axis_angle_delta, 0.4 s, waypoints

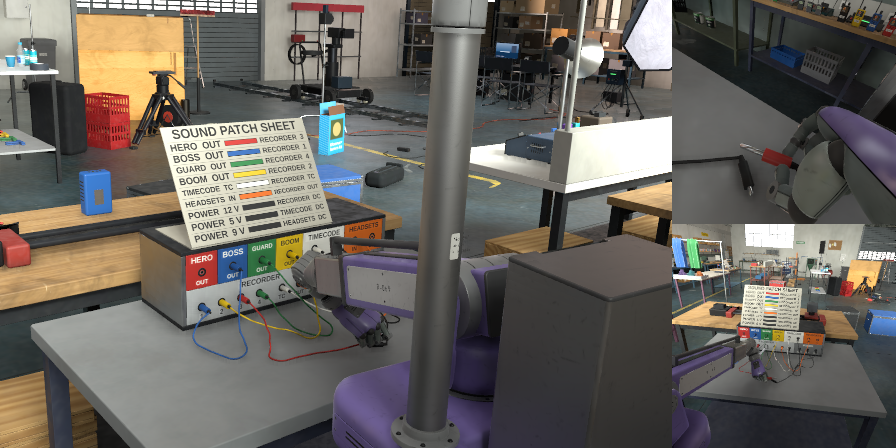R 552 -167 29, 17 -39 -91, -92 -39 0, 0, tips 18 35 104, 19 60 104, 7 33 71, -8 29 64, -18 31 57. Base. Camera -695 729 751, 81 -51 -28, -52 -85 4

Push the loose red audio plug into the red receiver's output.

position: 2.8 9.6 4.8; rotation: 0.04 -0.06 1.00 28.2; gripper: 0.0; thumb: 0.0 0.2 -0.2; index: 0.1 -0.5 -0.3; middle: 0.0 0.0 0.0; ring: -0.1 0.0 0.0; little: 0.1 0.0 0.0
base: 0.0 0.0 0.0
